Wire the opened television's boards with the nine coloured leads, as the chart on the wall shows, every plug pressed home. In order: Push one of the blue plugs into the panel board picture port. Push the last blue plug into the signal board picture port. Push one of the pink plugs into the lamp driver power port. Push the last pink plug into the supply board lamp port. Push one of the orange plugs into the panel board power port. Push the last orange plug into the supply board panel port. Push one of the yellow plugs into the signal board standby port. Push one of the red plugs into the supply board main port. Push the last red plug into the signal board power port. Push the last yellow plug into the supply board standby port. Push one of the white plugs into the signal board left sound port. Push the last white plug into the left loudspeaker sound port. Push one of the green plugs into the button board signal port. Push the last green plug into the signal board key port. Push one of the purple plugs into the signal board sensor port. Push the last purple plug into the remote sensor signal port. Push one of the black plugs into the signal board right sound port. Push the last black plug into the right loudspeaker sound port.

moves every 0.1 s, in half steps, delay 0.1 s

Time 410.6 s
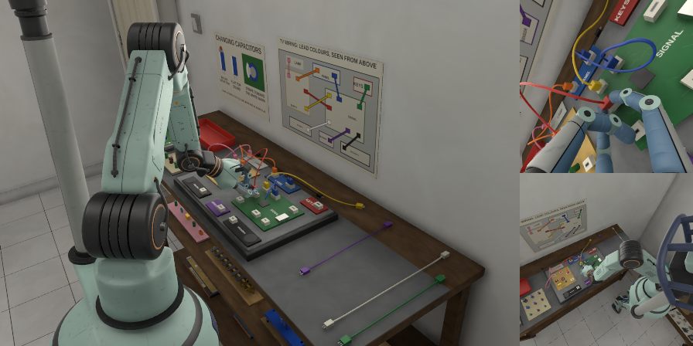C528 R480666540564568536446573459024t500528602i515505643m485502644e442543482

R504516502
R504516502
R504512502
hold
hold
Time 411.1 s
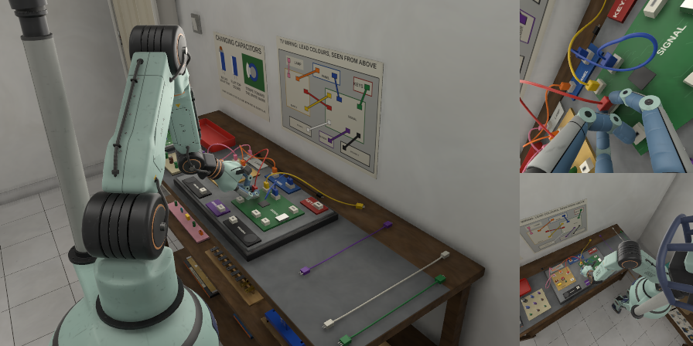C528 R481668540564568536446573458023t500528602i514505643m485501643e442545484

Rt500499498i506504499m494504499
Rt500500498
Rt500500499i506504499m494504499
Ri506504498m494504498
Rt500500501i508505499m494505499
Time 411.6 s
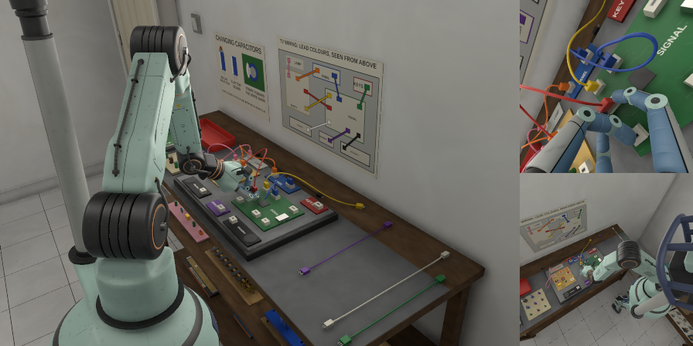C528 R481668540564568536446573458030t500528601i520508642m480503641e442545484

Rt500500501i504502500m493506500
Rt500500501i500501503m497505503
Rt500500501i494499502m505502503
Ri493499502m508500502
Ri496500502m507500502
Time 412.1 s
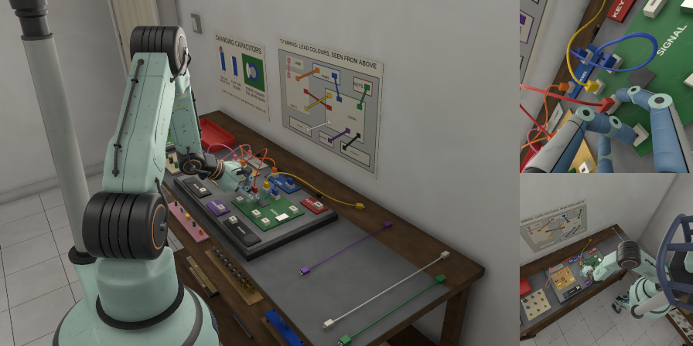C528 R481668540564568536446573458038t500528602i523511643m475510643e442545484

Ri499500503m507500502
Ri499500502m509501501
R502500499i497500502m510502501
R503490498i497501502m510503501
R503478498501500502500i497502502m510503500
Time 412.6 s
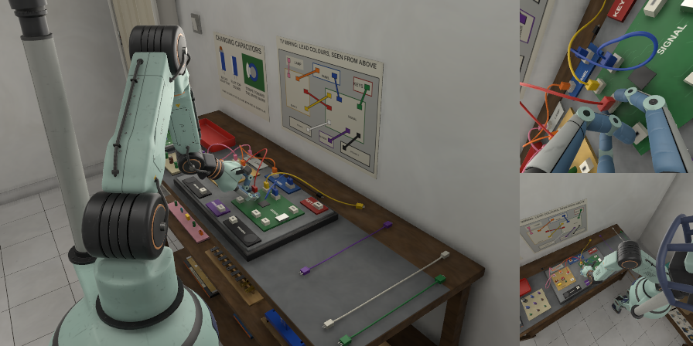C528 R481668540564568536446573459033t500528602i520510646m479510647e442545484

R504464495505502504500m511501497
R504458492510504507500i501500499m507499496
R503472493508504504500i502499499m499498498
R502492496503502500500i503499498m492496498
Ri502500499m488494498
